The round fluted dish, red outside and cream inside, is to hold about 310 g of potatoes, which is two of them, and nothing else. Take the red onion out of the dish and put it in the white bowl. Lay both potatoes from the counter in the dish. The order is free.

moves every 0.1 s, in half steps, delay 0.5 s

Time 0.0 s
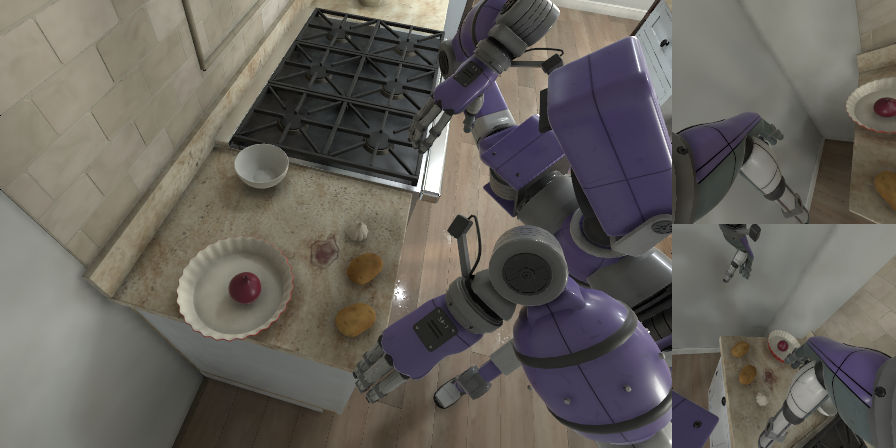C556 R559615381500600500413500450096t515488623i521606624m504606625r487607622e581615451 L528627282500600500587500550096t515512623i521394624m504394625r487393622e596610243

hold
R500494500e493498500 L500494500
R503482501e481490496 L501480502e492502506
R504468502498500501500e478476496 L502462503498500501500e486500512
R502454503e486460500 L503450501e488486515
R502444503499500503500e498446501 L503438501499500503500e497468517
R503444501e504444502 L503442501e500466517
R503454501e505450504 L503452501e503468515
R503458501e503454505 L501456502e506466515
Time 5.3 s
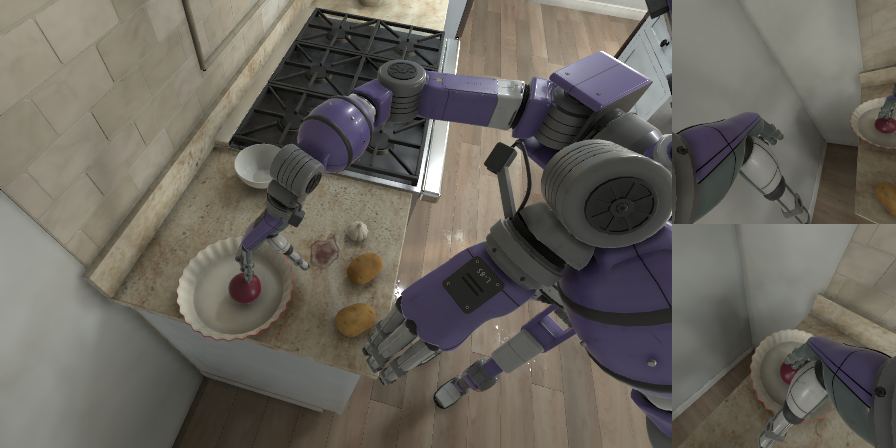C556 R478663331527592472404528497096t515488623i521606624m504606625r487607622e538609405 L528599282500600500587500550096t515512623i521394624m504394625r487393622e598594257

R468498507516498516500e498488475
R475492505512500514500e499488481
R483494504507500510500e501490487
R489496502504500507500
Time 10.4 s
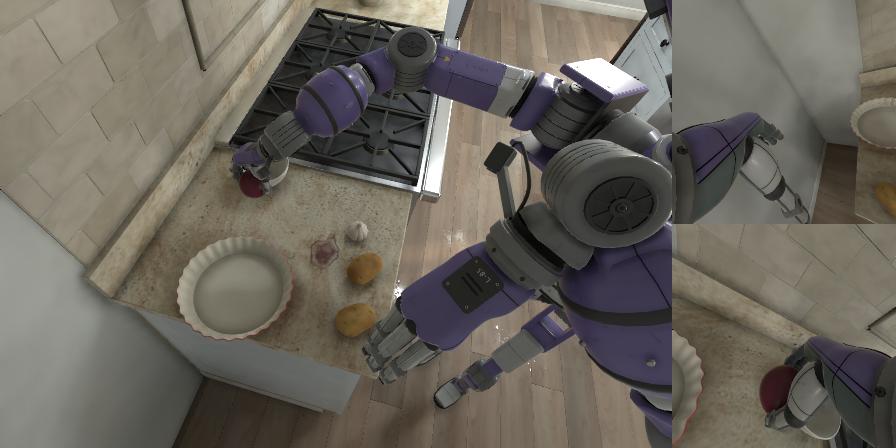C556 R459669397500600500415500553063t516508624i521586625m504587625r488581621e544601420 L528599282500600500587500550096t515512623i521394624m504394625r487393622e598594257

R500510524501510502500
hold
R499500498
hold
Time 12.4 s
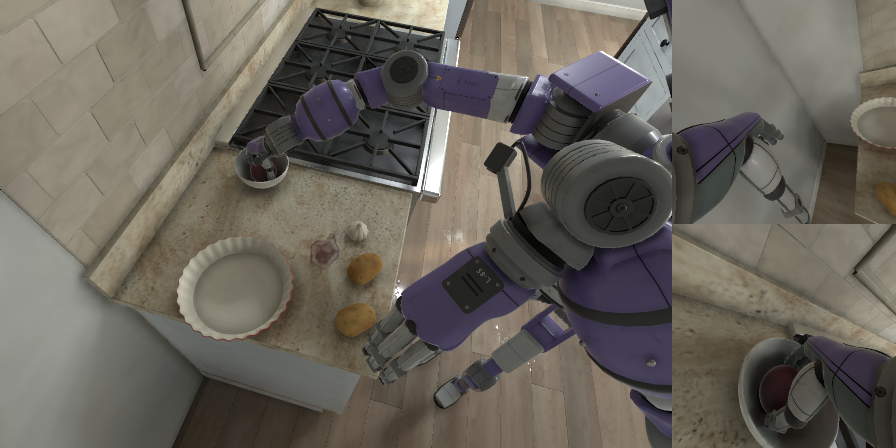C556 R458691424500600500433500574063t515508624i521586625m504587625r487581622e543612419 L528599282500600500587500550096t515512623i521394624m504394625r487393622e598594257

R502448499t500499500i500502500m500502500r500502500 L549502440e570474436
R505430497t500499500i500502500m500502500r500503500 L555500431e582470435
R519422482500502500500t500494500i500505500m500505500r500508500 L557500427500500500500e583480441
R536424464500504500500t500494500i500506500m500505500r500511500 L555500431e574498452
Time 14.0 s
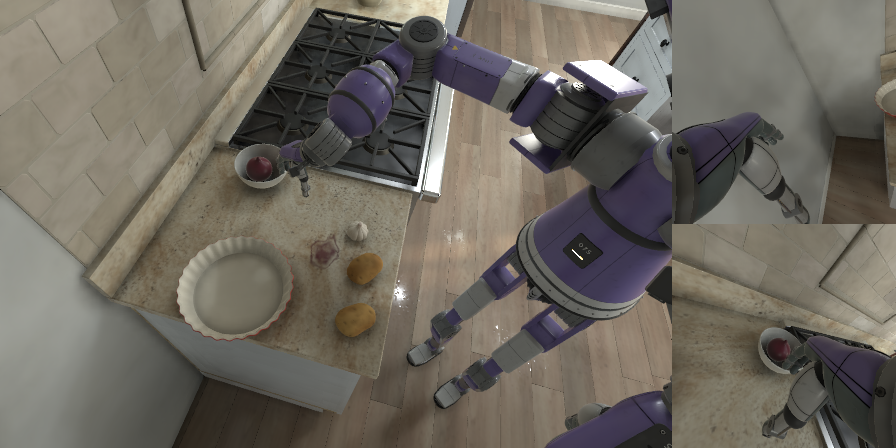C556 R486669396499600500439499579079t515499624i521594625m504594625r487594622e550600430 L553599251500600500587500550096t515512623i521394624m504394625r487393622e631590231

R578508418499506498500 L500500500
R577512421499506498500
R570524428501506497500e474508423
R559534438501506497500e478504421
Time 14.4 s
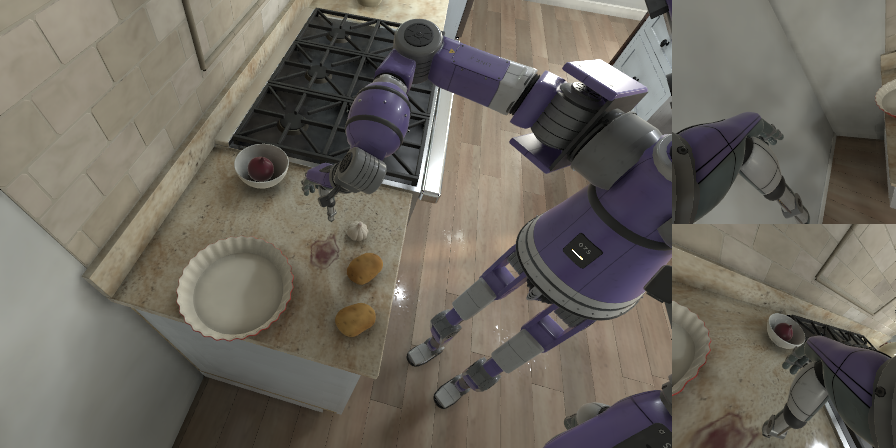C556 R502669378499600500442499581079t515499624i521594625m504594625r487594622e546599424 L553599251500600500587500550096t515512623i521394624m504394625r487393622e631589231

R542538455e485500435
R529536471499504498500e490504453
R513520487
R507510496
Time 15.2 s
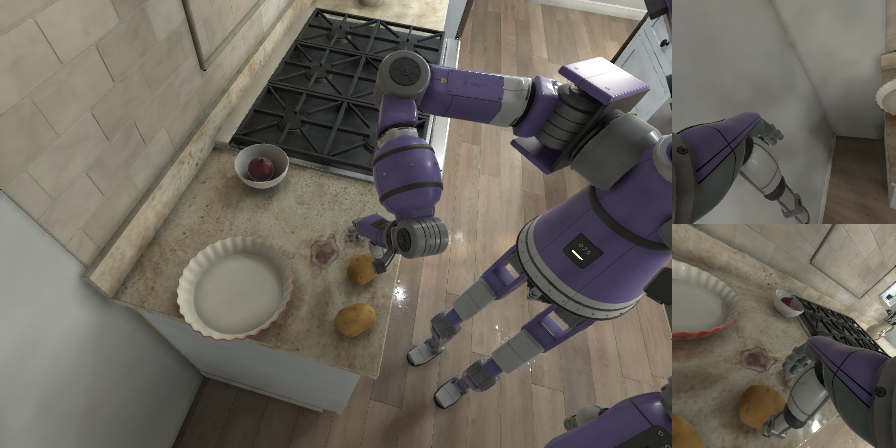C556 R527678351499600500448500586079t515499624i521594625m504594625r487594622e536601397 L553599251500600500587500550096t515512623i521394624m504394625r487393622e631589231

R498542501i500502500m500502500
R500556500
R499556498
R500548500
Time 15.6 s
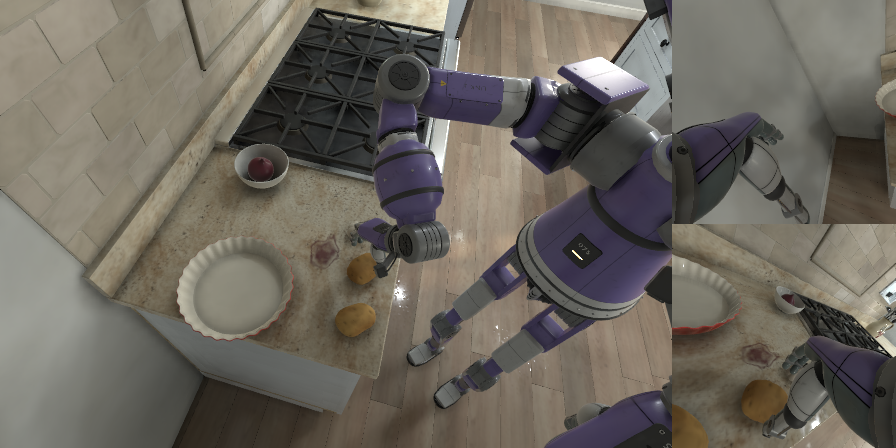C556 R528679351500600500449500586079t515499624i521594625m504594625r487594622e536601396 L553599251500600500587500550096t515512623i521394624m504394625r487393622e631590231

R500532500
R500516500
hold
hold
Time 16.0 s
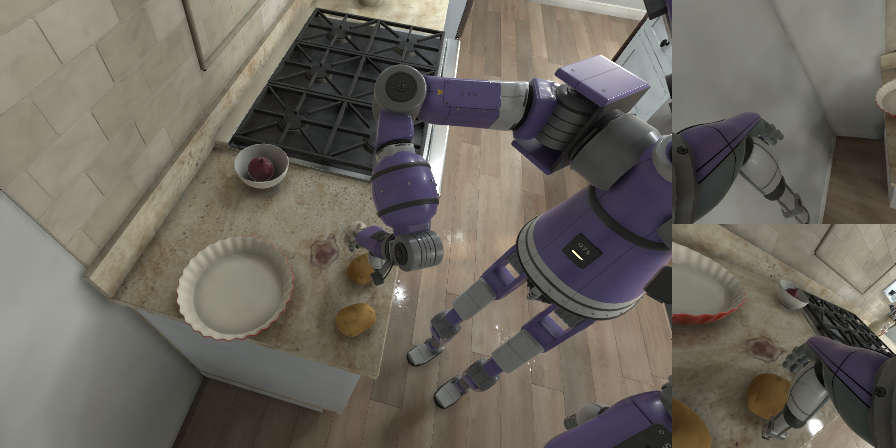C556 R528688351500600500449500586083t515497624i521596625m504596625r487596622e535605395 L553599251500600500587500550096t515512623i521394624m504394625r487393622e631590231

hold
R500502500t500506500i500494500m500495500r500495500
R500504500t500511500i500489500m500489500r500489500
Rt500512500i500488500m500488500r500489500
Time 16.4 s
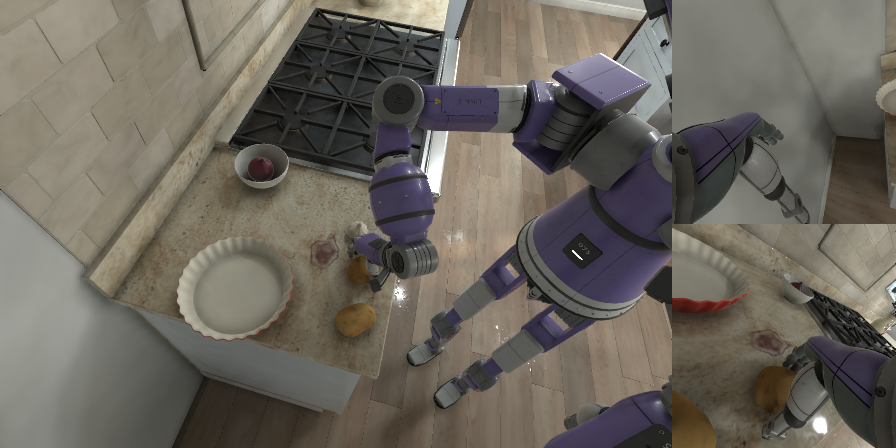C556 R528694351500600500449500586083t515497624i521596625m504596625r487596622e535609393 L553599251500600500587500550096t515512623i521394624m504394625r487393622e631590231

Rt500511500i500488500m500488500r500489500
Rt500511500i500489500m500489500r500489500
Rt500498500i499500500m500495500r500495500
Rt500504500i500498500m500500499r500497500
Rt501515499i500494499m500498499
Rt501525497i500488499m500496499r501496499
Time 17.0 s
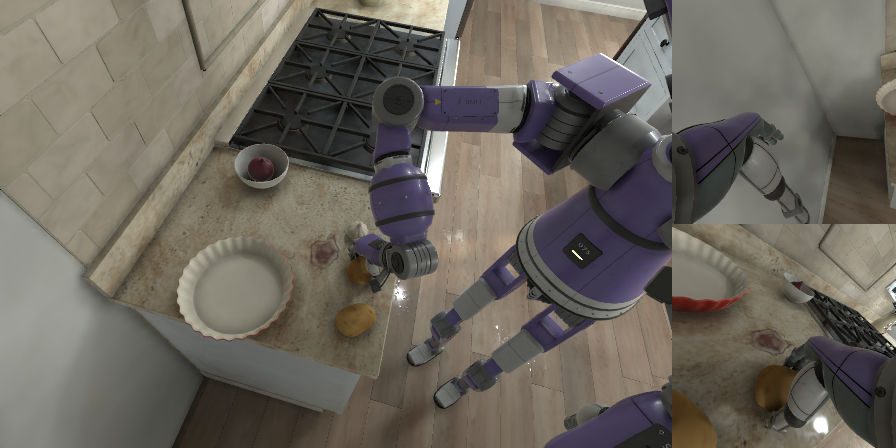C556 R528694351500600500449500586061t515508624i521584625m504585625r487585622e535610393 L553599251500600500587500550096t515512623i521394624m504394625r487393622e631590231

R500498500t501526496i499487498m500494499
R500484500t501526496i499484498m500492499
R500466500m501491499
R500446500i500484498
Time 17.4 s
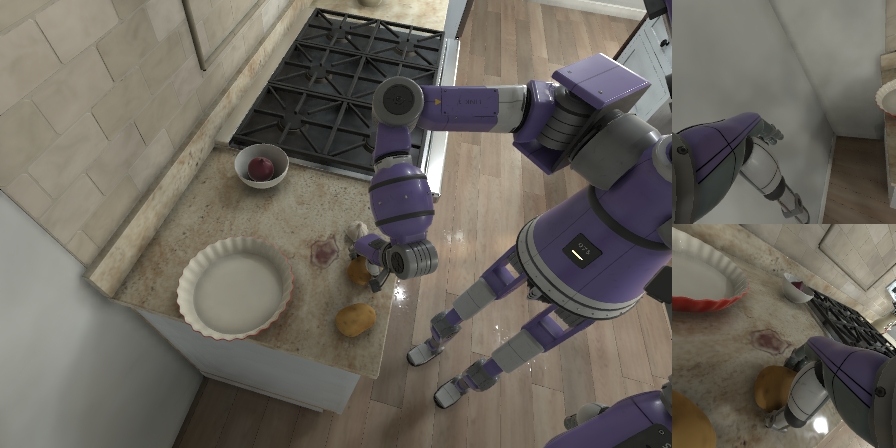C556 R528694351500600500449500586058t515508625i521582626m504580625r487578622e535610393 L553599251500600500587500550096t515512623i521394624m504394625r487393622e631590231

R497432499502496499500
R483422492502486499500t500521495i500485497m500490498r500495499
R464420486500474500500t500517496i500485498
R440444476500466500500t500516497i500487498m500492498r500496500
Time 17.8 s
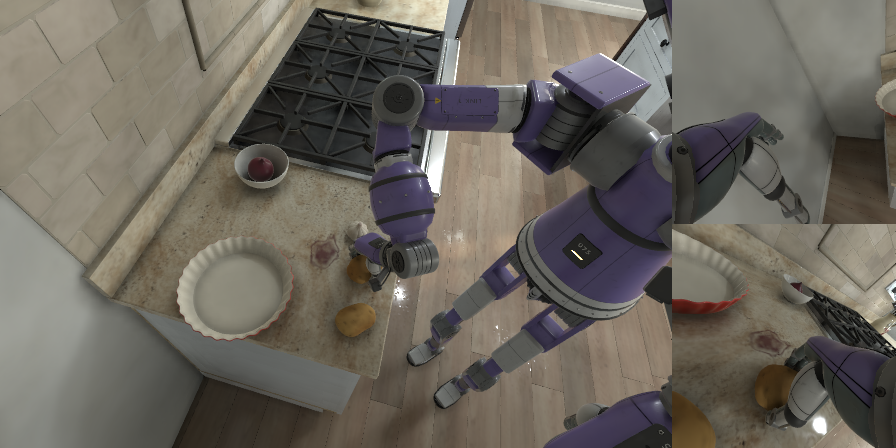C556 R528692351500600500449500586055t516511624i521581625m504580625r488578621e535609393 L553599251500600500587500550096t515512623i521394624m504394625r487393622e631590231

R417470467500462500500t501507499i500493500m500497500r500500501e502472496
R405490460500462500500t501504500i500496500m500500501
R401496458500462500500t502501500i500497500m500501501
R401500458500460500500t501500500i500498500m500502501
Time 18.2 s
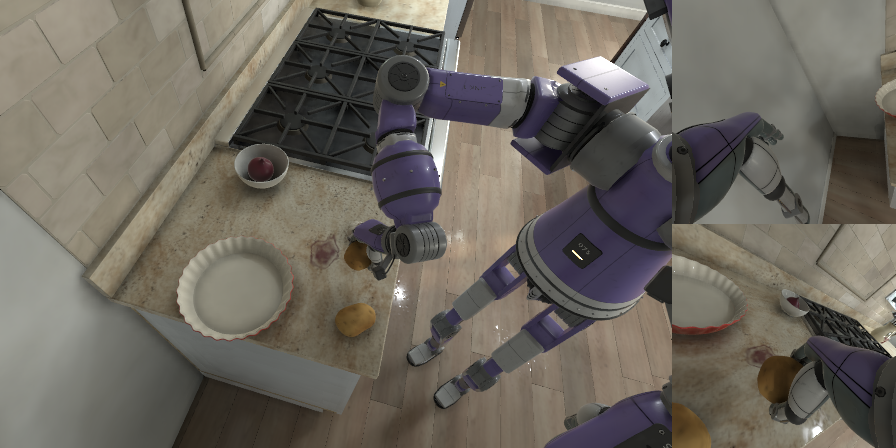C556 R525677350500600500443500582035t515522623i521573624m504572625r488573621e536602396 L553599251500600500587500550096t515512623i521394624m504394625r487393622e631590231

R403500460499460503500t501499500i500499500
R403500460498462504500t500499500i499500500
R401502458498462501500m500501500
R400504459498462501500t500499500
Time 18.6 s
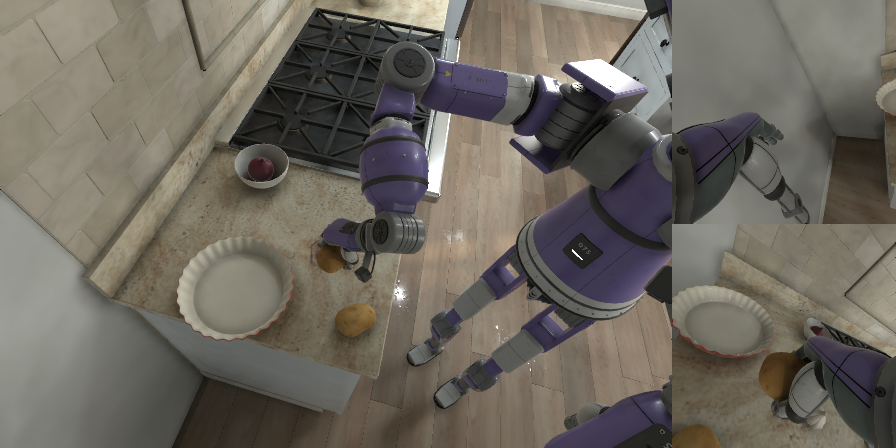C556 R508671343501600500423500564030t514524623i521570625m504568624r488572621e536596397 L553599251500600500587500550096t515512623i521394624m504394625r487393622e631589231

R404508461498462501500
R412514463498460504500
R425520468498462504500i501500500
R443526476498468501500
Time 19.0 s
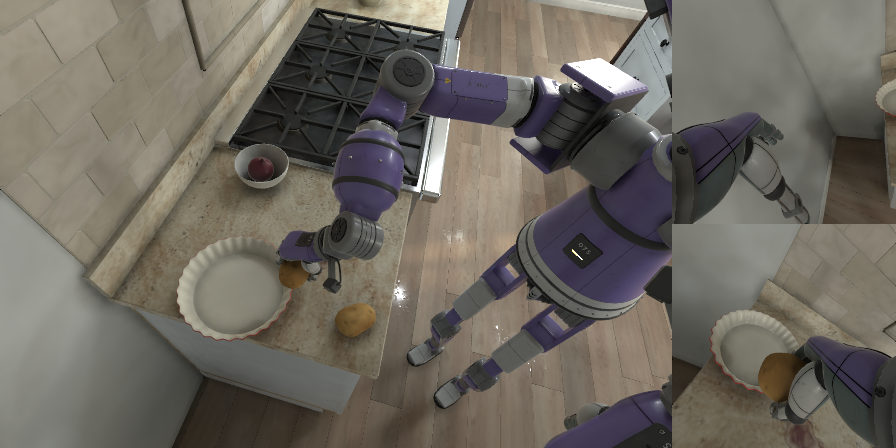C556 R487671335501600501408500540034t515521624i521571625m504569625r488572621e535597392 L553599251500600500587500550096t515512623i521394624m504394625r487393622e631590231

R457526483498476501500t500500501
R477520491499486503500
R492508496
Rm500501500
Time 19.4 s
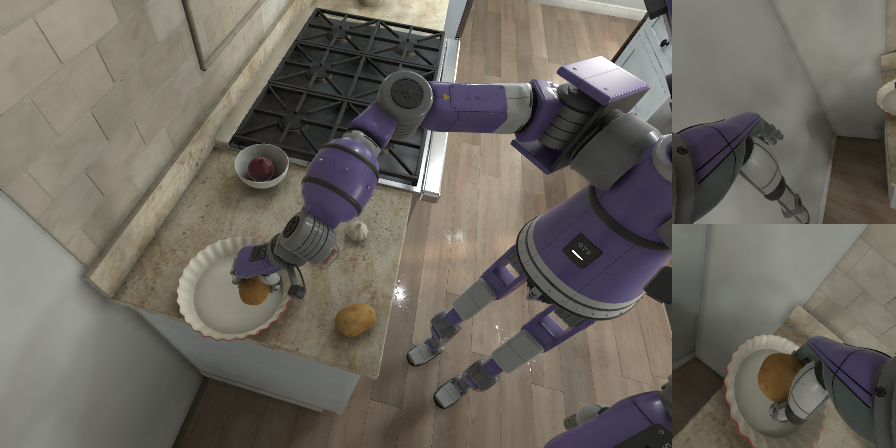C556 R468674327501600501401501513036t515520624i521571625m504570625r488572621e535601383 L553599251500600500587500550096t515512623i521394624m504394625r487393622e631590231

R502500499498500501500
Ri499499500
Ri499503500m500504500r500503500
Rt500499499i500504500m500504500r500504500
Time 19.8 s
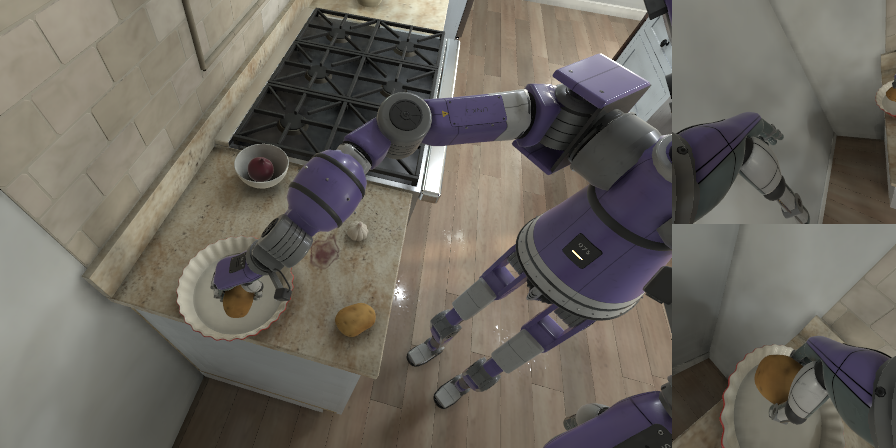C556 R461678324501600501400501498038t515518625i522572625m504570625r488572621e535607377 L553599251500600500587500550096t515512623i521394624m504394625r487393622e631590231

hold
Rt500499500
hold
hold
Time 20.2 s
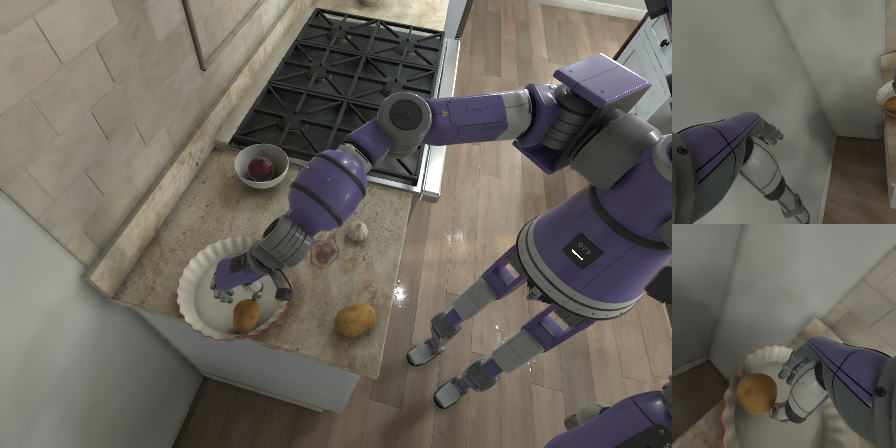C556 R461678324500600500400500498037t515519625i521571625m504571625r488572621e535607377 L553599251500600500587500550096t515512623i521394624m504394625r487393622e631589231

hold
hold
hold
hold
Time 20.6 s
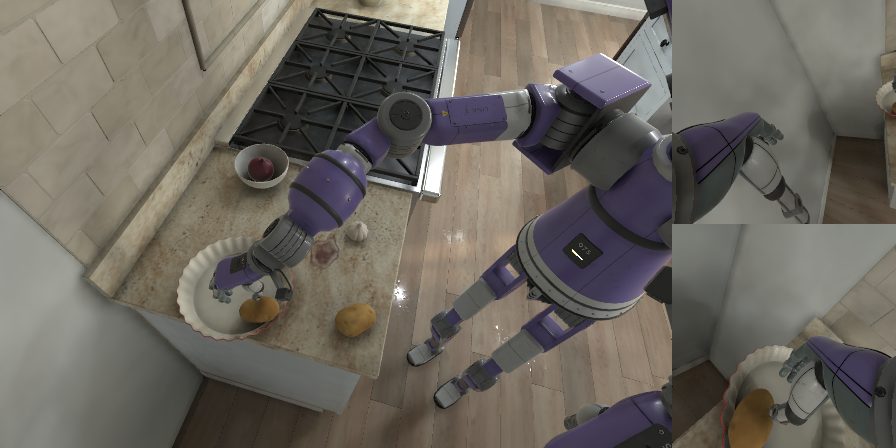C556 R461678324500600500400500498042t515518624i521575625m504575625r488576621e535607377 L553599251500600500587500550096t515512623i521394624m504394625r487393622e631590231

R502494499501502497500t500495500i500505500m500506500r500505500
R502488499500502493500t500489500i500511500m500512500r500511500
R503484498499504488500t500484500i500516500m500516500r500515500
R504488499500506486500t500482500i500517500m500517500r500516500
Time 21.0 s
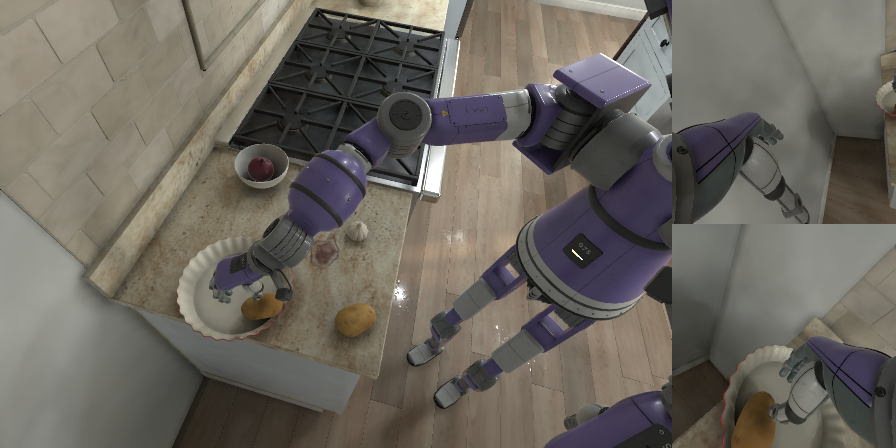C556 R461678324500600500400500498042t515518625i521575625m504575625r488576621e535608377 L553599251500600500587500550096t515512623i521394624m504394625r487393622e631590231

R509492499500506486500t501482499i500515500m500517500r500517500
R511496498500506486500t501486498i499511500m500515500r500515500
R509502499500506486500i500507499m500509500
R509508499500506486500t500496499i500504499
R509510499500506486500
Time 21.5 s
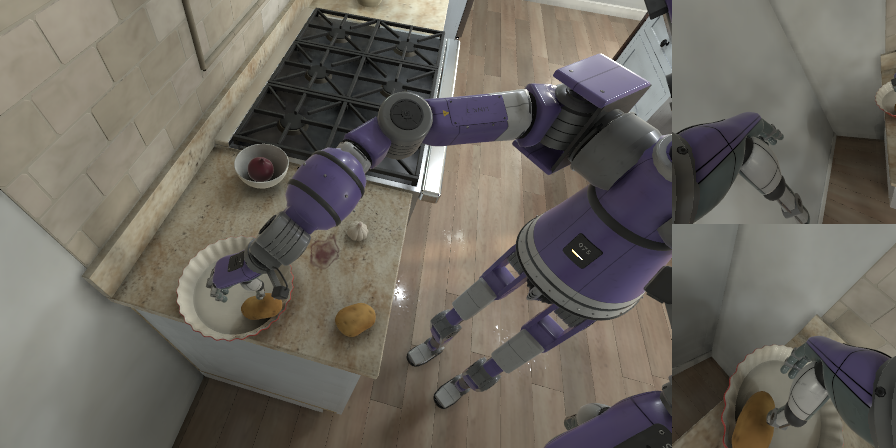C556 R461676324505600500400505500063t514508625i521586625m504586625r488587622e535607376 L553599251500600500587500550096t515512623i521394624m504394625r487393622e631590231

R508510497500504486500
R509512499499504488500
R509514499499504491500
R509520499
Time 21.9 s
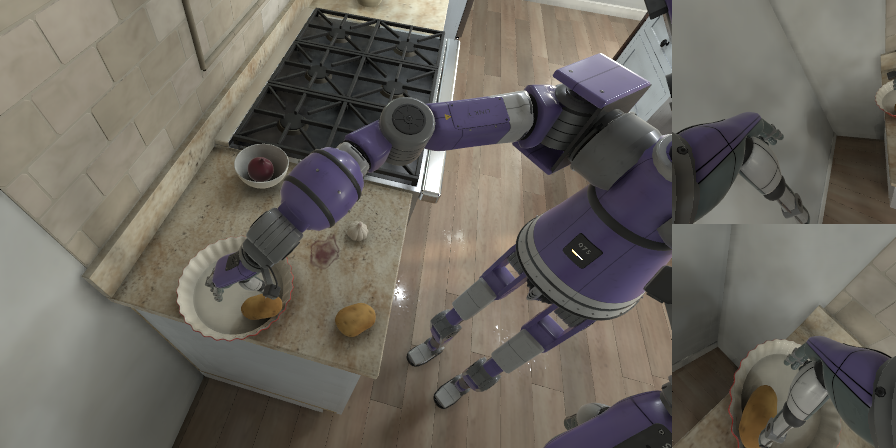C556 R463675324515599499401515504096t515490623i521603625m504606625r488606622e536607372 L553599251500600500587500550096t515512623i521394624m504394625r487393622e631590231

R509530499501500497500
R510534500
R509532499
R507528500
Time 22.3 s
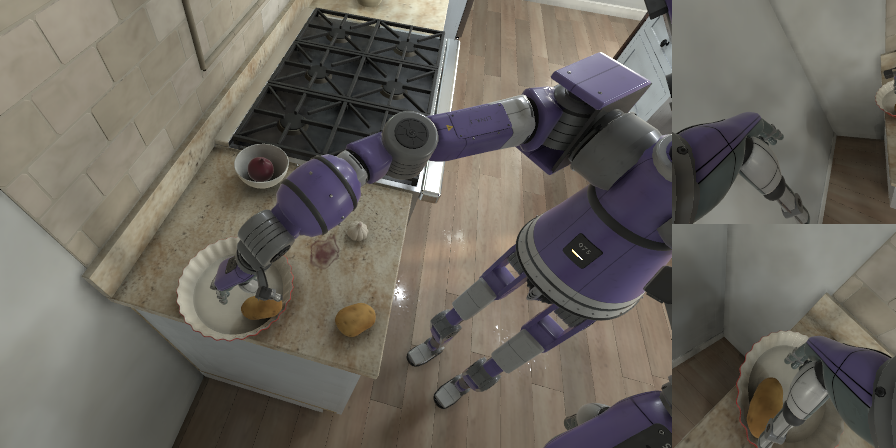C556 R466677323525597498404525507096t515488623i521606624m504606625r488607622e537610367 L553599251500600500587500550096t515512623i521394624m504394625r487393622e631590231

R507524500
R504518499
R503514501
hold
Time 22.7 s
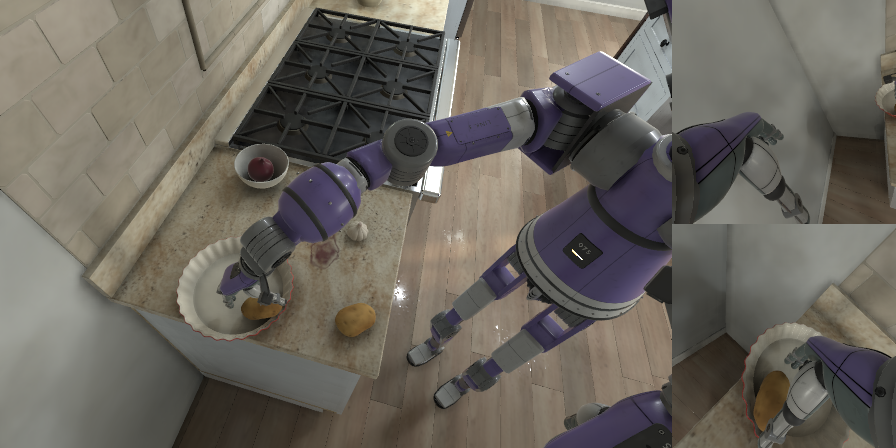C556 R468683323528596498404528508096t515488623i521606624m504606625r488607622e538613366 L553599251500600500587500550096t515512623i521394624m504394625r487393622e631590231

hold
R500500500
hold
hold
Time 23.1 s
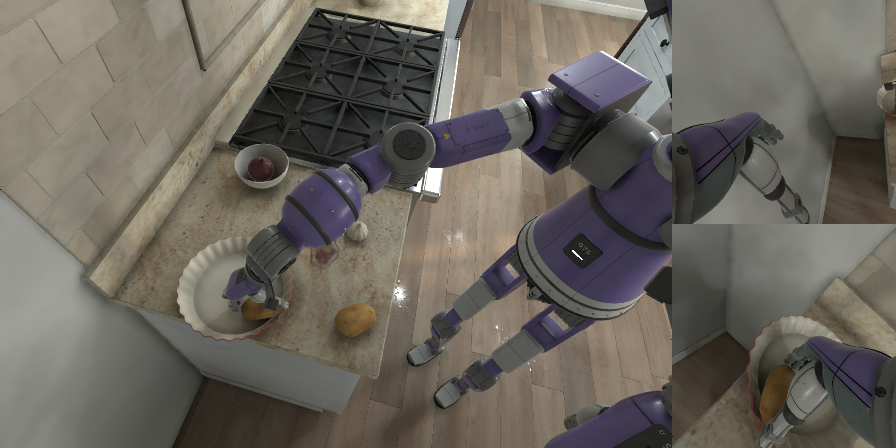C556 R469688323528596498404528508096t515488623i521606624m504606625r488607622e538615366 L553599251500600500587500550096t515512623i521394624m504394625r487393622e631590231

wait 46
R502502499t500508501i500492501m500496500r500496500
R502504499t500514501i500487501m500491500r500491500
Rt500515501i500486501m500488500r500489500
Rt500507501i500501500m500488500r500489500
Rt500499500m500493500r500489500
Rt500511501i499493501m500499500r500496500
Rt500521501i499487501m500498500
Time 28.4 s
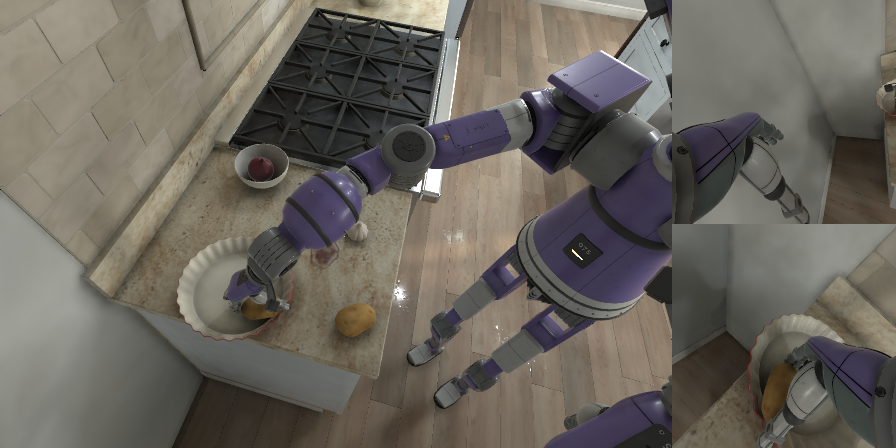C556 R470689323528596498404528508096t515490623i521603625m504605625r488606622e538616366 L553599251500600500587500550096t515512623i521394624m504394625r487393622e631590231

Rt500527500i499485501m500497500
R497496502500498507500m500495500
R495492503500494514500t501523500i499485501m501494500
R487492506500490522500i499484501
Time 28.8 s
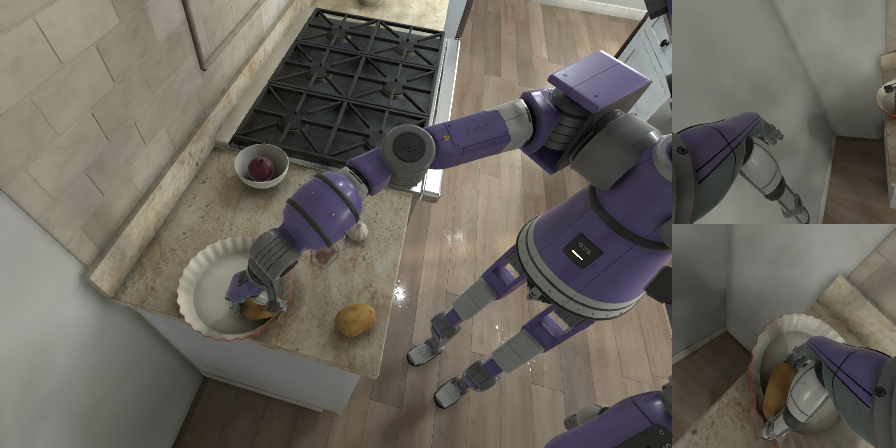C556 R470689323528596498404528508086t516496624i522599625m504596625r488591622e538616366 L553599251500600500587500550096t515512623i521394624m504394625r487393622e631590231

R478492507500488524500t502521500i499483501
R472496509500486524500
R469502511500486524500
R475504510499490523500
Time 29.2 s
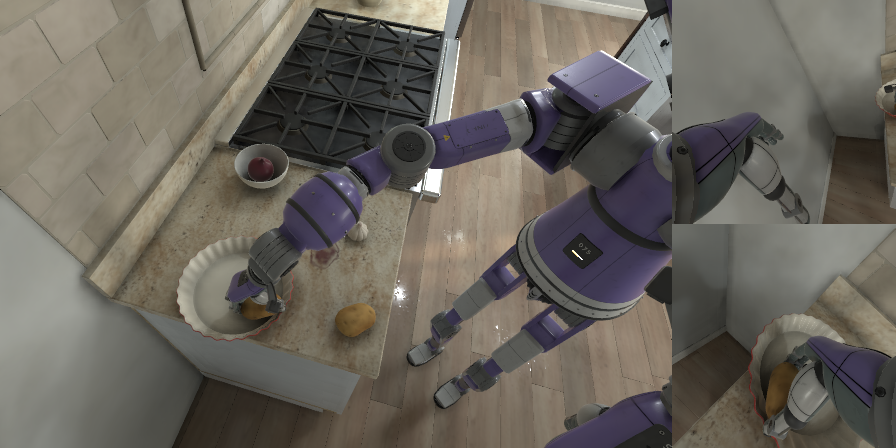C556 R469689323526597498404526508081t514501624i521597625m503596625r488590622e538616368 L553599251500600500587500550096t515512623i521394624m504394625r487393622e631590231

R486504507500492517500
R494508502500494510500
R498512501
R500512500
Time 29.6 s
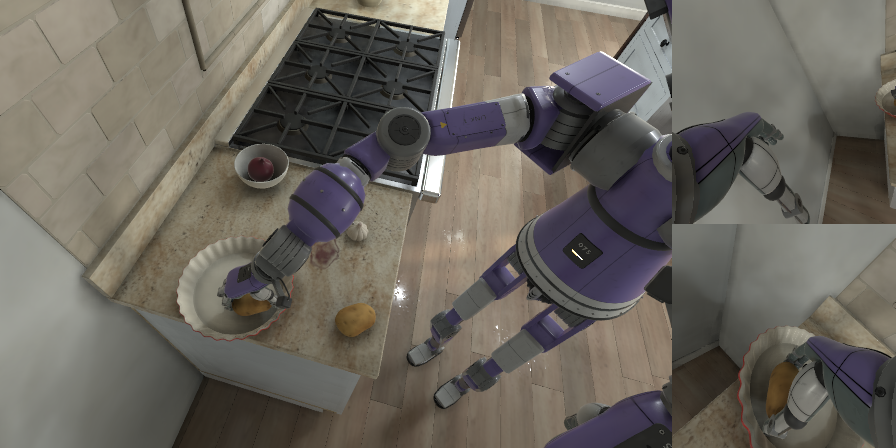C556 R465688324509600500400509500081t515501624i522597625m504596625r488591622e536613375 L553599251500600500587500550096t515512623i521394624m504394625r487393622e631590231

R500508500
hold
hold
hold
